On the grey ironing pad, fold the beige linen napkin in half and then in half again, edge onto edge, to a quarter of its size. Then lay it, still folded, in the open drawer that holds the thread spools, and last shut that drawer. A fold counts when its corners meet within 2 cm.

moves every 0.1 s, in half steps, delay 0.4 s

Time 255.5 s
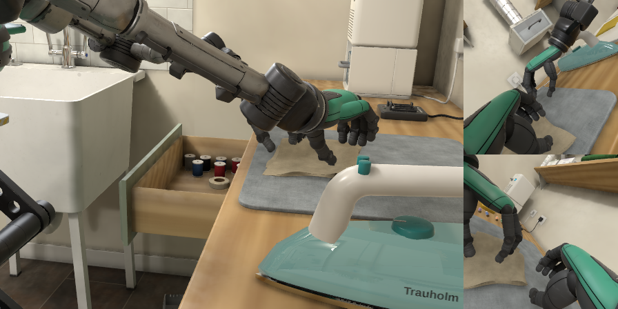C518 R541557438535584540558447561027t516527623i521568625m504570624r488570622l472572609e447495366 L525559460537589475428545553035t515478624i521429626m504429625r488428622l473426609e438535553

R481498471491514510500i500505501 L509522501
R486498480494510507500 L502518499
R491500488 L500510500
hold
L500500500
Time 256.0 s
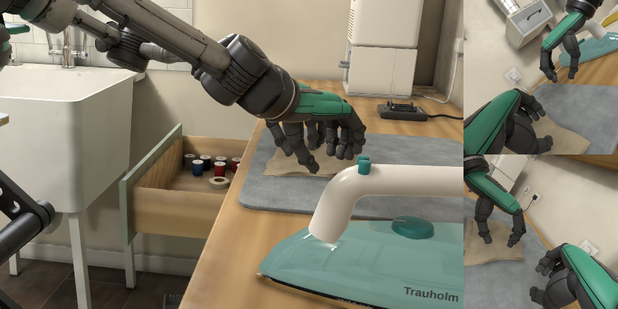C518 R534557427531592525574460554027t515527624i521568625m504570626r488571622l472573609e440487356 L532561460535591476427542554035t515478624i521429626m504429625r488428622l473426609e443535549

R501498502
R496498508499500503500t500505500i500495500m500495500r500496500l500496500 L497494503t500504500i500496500m500496500r500496500l500496500
R486502525497498503500t500506500i500494500m500494500r500495500l500495500 L493474511t500506500i500494500m500494500r500493500l500494500
R474504544496496506500t500506500i500494500m500494500r500495500l500495500 L488458526499498498500
R460508564495494508500t500507498i500496499m500498499r500495500l500495500 L480456550498488494500m500497500
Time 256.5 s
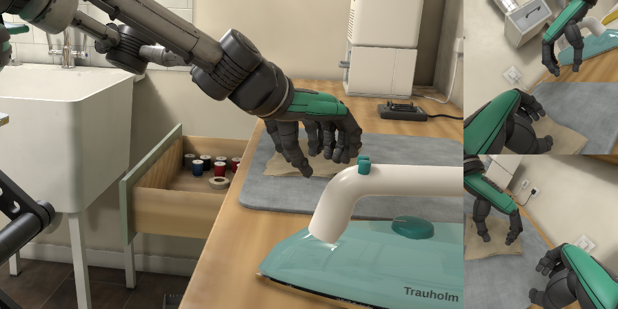C518 R532557423530593521577463552031t515524625i521570626m504570626r488571622l472573609e439485355 L533564460535591476427542554035t515478624i521429626m504429625r488428622l473426609e443536549

R455508579495494508500t499500500i500498500m500498500r500499500l500499500 L473464570494480489500
R461514583496496506500t500505498i500496499m500497499r500498500l500498500 L469476578491476486500
R473520576497496503500t501514495i500491497m500495498 L472486573491476488500e440484550
R484530559t500499501i500501500m499500500r500499500 L473500559495480491500e447482541
R494532541i500504501m500501501 L476510545495486493500
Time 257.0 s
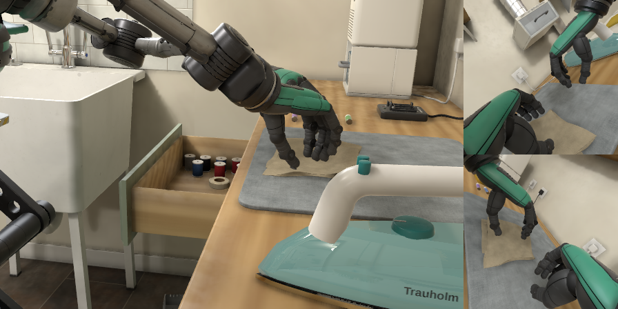C518 R527558431525595519577468555017t515531624i521563625m504564626r488565622l472566609e441482358 L530557465537590477426544551046t515484624i521423626m504423625r488422622l472420609e440533554

R498534522m500502501 L479520529
R499528509 L483520517
Rt500499500 L490510508
hold
L500500500
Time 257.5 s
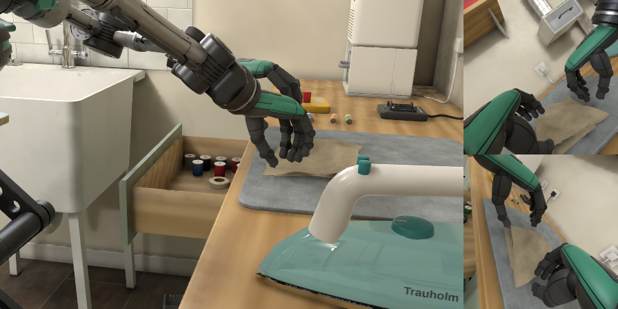C518 R520565449522596517576472558011t515534624i521561625m504562625r488563622l472565609e446489365 L523554482550584479423554534047t515484624i521423626m504422625r488422622l472420609e425529565

R500500500
R500502500
R500506500
R500508500
R500506500
R500504500
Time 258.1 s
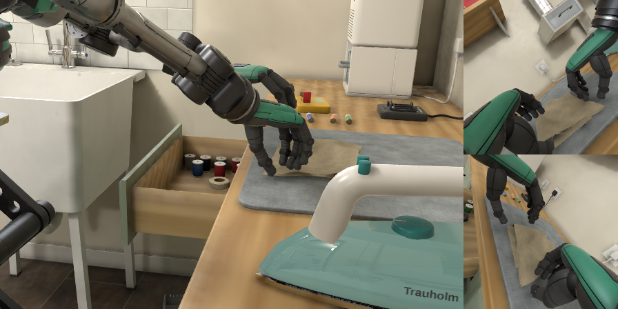C518 R520568450522596517576472558015t515531625i521562625m504562625r488563622l472564609e446493365 L521557484551584479423555533047t515484624i521423626m504422625r488422622l472420609e422529567

hold
R501504502
R500504506
R502502512
R504502518t501499500
R506502521
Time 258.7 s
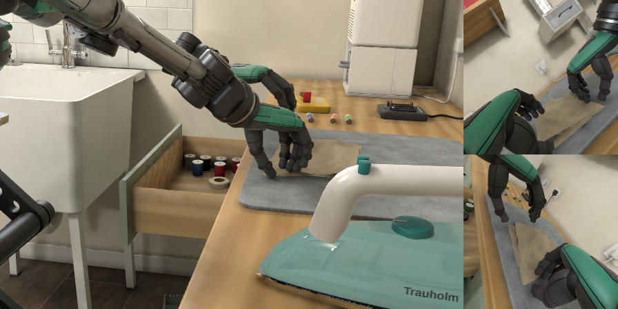C518 R520570450522596517576472558015t515532624i521562625m504562625r488563622l472564609e446494365 L521557484551584479423555533047t515484624i521423626m504422625r488422622l472420609e422529567

R504504522
R504502522
R504502522t502498501
R504504522
R503504518
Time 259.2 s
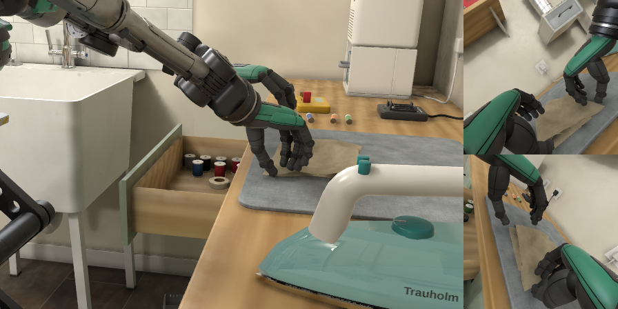C518 R521570452522596517576472558015t514532624i521562625m504562625r488563622l472564609e448494368 L521557484551584479423555533047t515484624i521423626m504422625r488422622l472420609e422529567

R503504518
R503504518
R504504516
R502504512t502499500
R502504510
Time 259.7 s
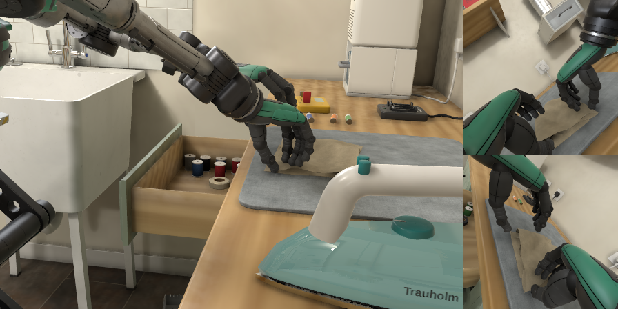C518 R522569457522596517576472558016t514531624i521562625m504562625r488563622l472564609e449495372 L521557484551584479423555533047t515484624i521423626m504422625r488422622l472420609e422529567

hold
hold
hold
hold
R500504500499500503500
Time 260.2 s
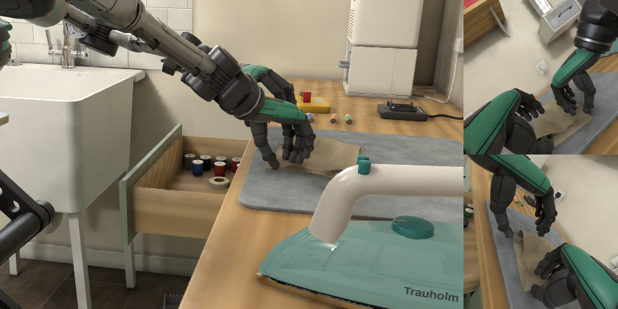C518 R522569461522596517576472558016t515531624i521562625m504562625r488563622l472564609e450495375 L521557484551584479423555533047t515484624i521423626m504422625r488422622l472420609e422529567

R501506504493500511500t502499501
R502506506487500518500
R505506507484500521500t502498501
R504506505482500522500
R504506505482500522500
R501506504484500521500t502497500
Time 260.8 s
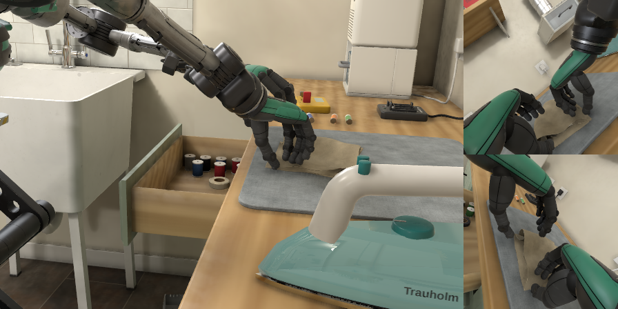C518 R523570461517597515578477559015t515532624i521562625m504562625r488563622l472564609e451492378 L521557484551584480423555533047t515484624i521423626m504422625r488422622l472420609e422529567

R501508502488500519500
R500506500489500517500
Rt499500500
Rt499503499r500497500l500497500
R497506499t499510497i500496499m500498499r500495500l500495500
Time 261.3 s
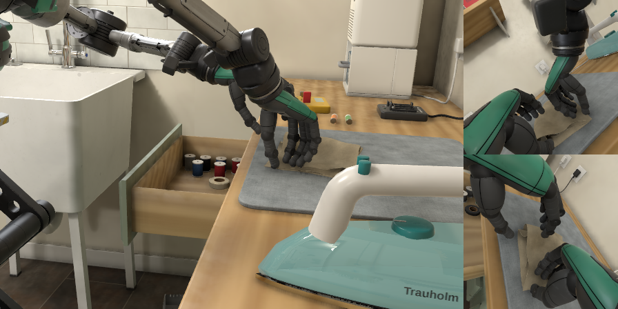C518 R523570462500600501580500560016t516531624i521562625m504562625r488563622l472564609e452486390 L521557484551584479423555533047t515484624i521423626m504422625r488422622l472420609e422529567

Rt501516495i500493498m500496499
Rt501516495i500491498m500496499
Rt499492503i500503501m500502501r500501500l501501500
Ri500507502m500505502r500505500l501505500
Ri500508502m500505502
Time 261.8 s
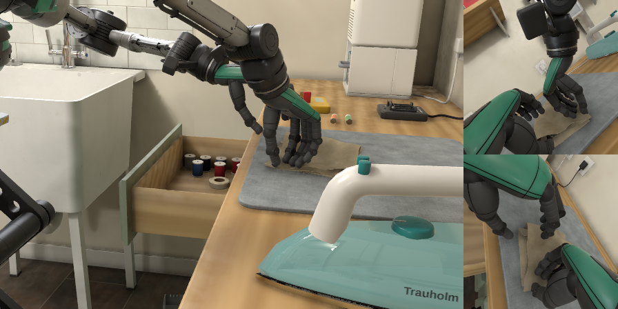C518 R523570462495600497580506560009t516536623i521560625m504561624r488559622l472561609e452489392 L521557484551584479423555533047t515484624i521423626m504422625r488422622l472420609e422529567

Rm500505502l500503500
Ri501507502 L503502501
Ri501507502m500504502 L508512499499496498500
Rm500504502 L516520496498492494500
Ri500507502m500504502 L519526495497490493500
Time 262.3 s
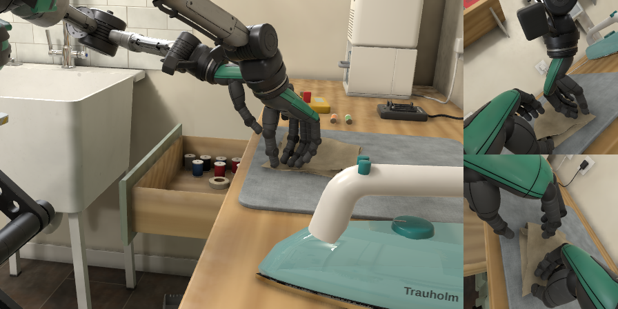C518 R523570462495600497580506560012t515532624i521559624m504561624r488562622l473564609e452489392 L521557484551584479423555533047t515484624i521423626m504422625r488422622l472420609e422529567

Ri500508502 L521526494497490493500
Rm500504502 L523524493498492494500
Rm500504502 L528518494499494496500
L530512495
Ri501507502 L533506496
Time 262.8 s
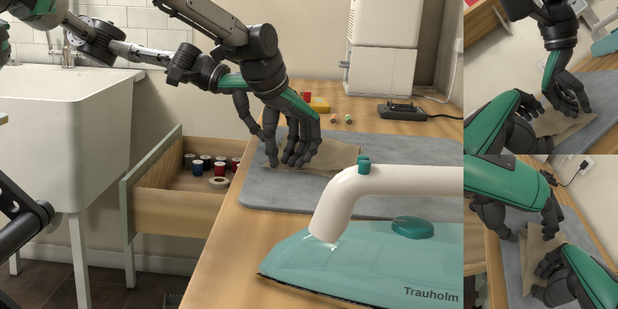C518 R523570462495600497580506560014t515532625i521561625m504562625r488563622l473565609e452489392 L524561483555581481424558529047t515484624i521423626m504422625r488422622l472420609e422534564

L535502496
L533502496
L531500497
Rm499504501 L527500498
L516500498
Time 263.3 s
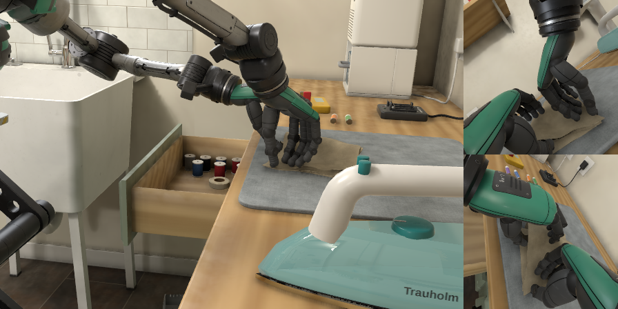C518 R523570462495600497580506560015t515531625i521562626m504562626r488563622l473565609e452489392 L531564482557580482424560526047t515484624i521423626m504422625r488422622l472420609e425541558

hold
Ri500506501m500503501
hold
hold
Rm500502501
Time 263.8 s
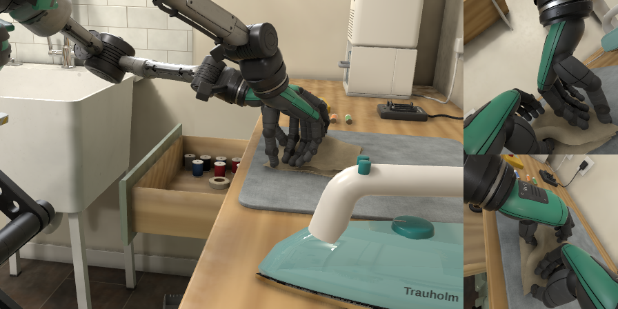C518 R523570462495600497580506560016t515531625i521562626m504563626r488563622l473565609e452489392 L537564481557580482424560526047t515484624i521423626m504422625r488422622l472420609e429542555

L503502501
hold
Ri500505501 L503502501
hold
Rm500501501
hold
L500502504
L493502511
Ri501504502 L492502518e491488516
L497502520e491488516
Ri501504501 L504502522e494488513
R500508500 L508502522e497490510
L510502522e499490509
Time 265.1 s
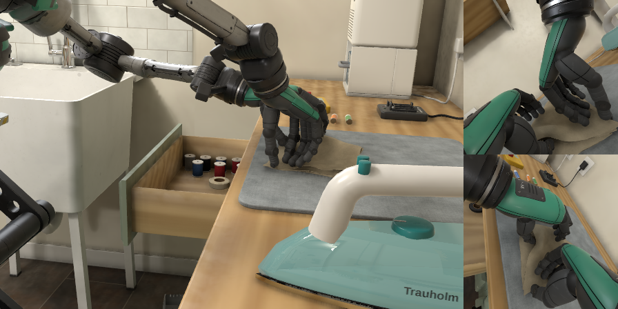C518 R523570462495600497580506560016t515531625i521563625m504563625r488563622l473565609e452489392 L537564483557580482424560526047t515484624i521423626m504422625r488422622l472420609e428542556

L512502521e498492507
Rm501501500 L513500523e498490507
Ri500504501 L512500521e498490507
L508500516t498501500e500492506
Ri500503501 Lt497501500e499498503
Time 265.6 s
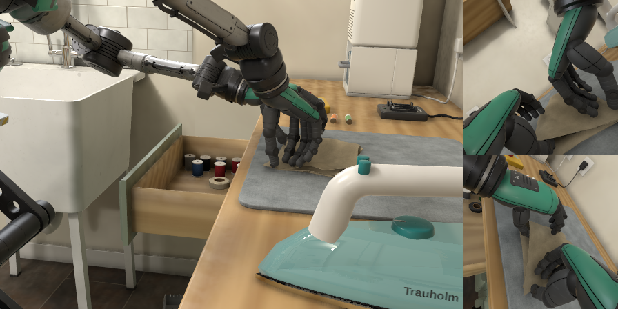C518 R523570462495600497580506560016t515531625i521563626m504563626r488563622l473565609e452489392 L538564488557580482424560526046t517484624i521423626m504422625r488422622l472420609e427539559

hold
Ri500503500m499500500 Lt495502500
hold
Ri500502500 L496502501t495502500
L487502499t494502500
